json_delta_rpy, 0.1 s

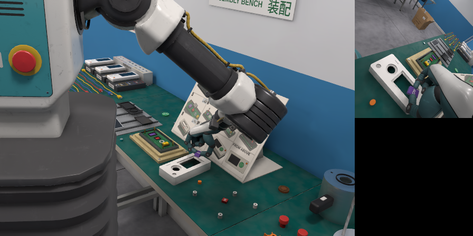R 335 -411 55, 0 -1 -100, 64 77 0, 6, tips 17 32 107, 18 60 108, 7 45 63, -11 43 56, -22 42 51. Base. Camera -632 -204 625, 90 -12 -41, -11 -99 5

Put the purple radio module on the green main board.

{"arm": {"grip": 0.00}, "base": {"forward": 22.5, "left": 18.0, "turn_left": -1.4}}
